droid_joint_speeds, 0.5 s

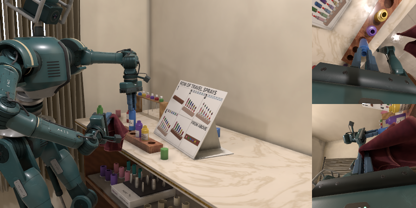R joints 51 54 -90 97 12 59 -46, 379 -79 172, -4 96 26, 1 26 -97, 5. L joints 84 50 -87 122 84 -87 -128, 388 167 159, 6 -4 -100, -34 -94 2, 15. Torso joints 409. Base. Camera 948 -1338 497, -28 94 -20, 96 28 0

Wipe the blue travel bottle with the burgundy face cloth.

[0.00, 0.00, 0.00, 0.00, 0.00, 0.00, 0.00, 1.00, 0.00, 0.00, 0.00, 0.00, 0.00, 0.00, 0.00, 1.00, 0.000, 0.000, 0.000, 0.000]
